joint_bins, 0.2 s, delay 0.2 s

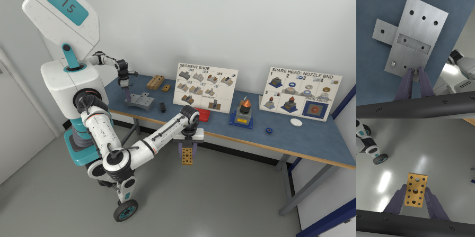R joints 117 98 -111 105 88 -97 -44, 327 -536 100, 0 0 -100, 77 -64 0, 50. L joints 74 41 -78 128 82 -98 58, 333 137 60, 0 0 -100, -45 -89 0, 17. Torso joints 377. Base. Camera -8 -899 779, 45 59 -67, 79 -61 0

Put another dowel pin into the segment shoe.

128 128 128 128 128 128 128 79 131 128 131 128 133 125 128 53 128 128 128 128
